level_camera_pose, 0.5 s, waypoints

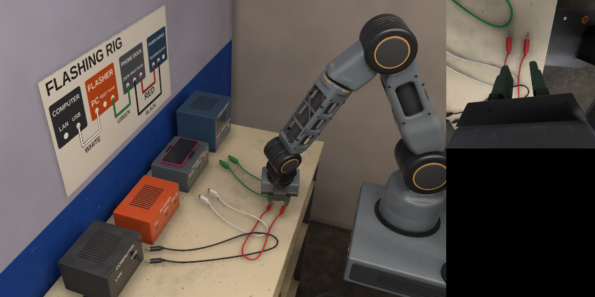R 154 790 913, 5 96 29, 99 -2 -12, 32. Base. Camera 871, 0 57 82, 100 0 0
R538698478505596529599498488032 B500500500

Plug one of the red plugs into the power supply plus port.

R541704485512594532594500467032
